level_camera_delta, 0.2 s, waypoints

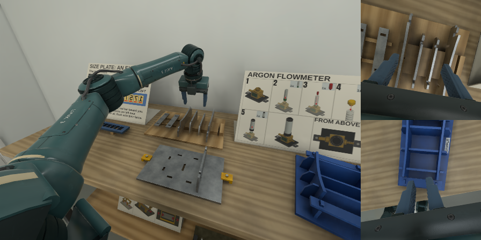R 378 191 166, 11 93 35, 95 0 -31, 20. L 64 230 590, 12 93 35, 95 0 -31, 77. Base. Head 34 28. Camera 366, 0 48 88, 100 0 0

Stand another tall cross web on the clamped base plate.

R500500500500501500500 L499510500500500500460 B500500500 E499500
